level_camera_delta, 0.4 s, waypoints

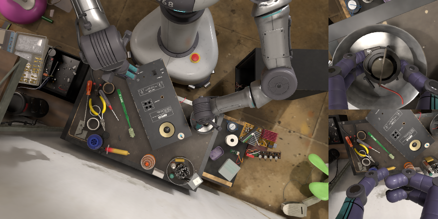R -102 609 141, 0 100 0, 93 0 -36, 0, tips 0 0 96, 8 7 72, -8 7 72. L 145 965 35, 18 97 -19, -72 0 -69, 31, tips 0 21 96, 8 -21 97, -8 -22 97. Camera 989, 0 100 8, 100 0 0

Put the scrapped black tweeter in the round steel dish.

Rt500500500i500500500m500500500 L500502500500500500504t500502500i500498500m500498500
